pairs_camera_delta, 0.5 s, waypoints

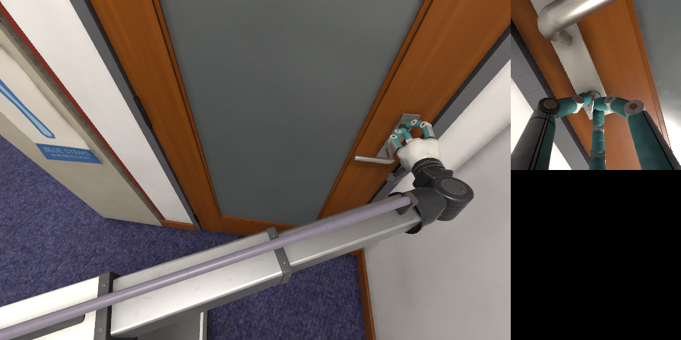R 425 -110 637, 15 -68 71, -58 -64 -49, 10, tips 0 -17 146, 5 3 141, -12 12 146. Camera 1542, -1 -60 -80

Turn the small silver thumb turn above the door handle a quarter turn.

position x=+0 y=-2 z=+0 rotation rx=+3.7 ry=-15.7 rz=+15.8 grip=-10 thumb thumb_x=+0 thumb_y=+14 thumb_z=-6 index index_x=-7 index_y=-4 index_z=-5 middle middle_x=+16 middle_y=-14 middle_z=-11
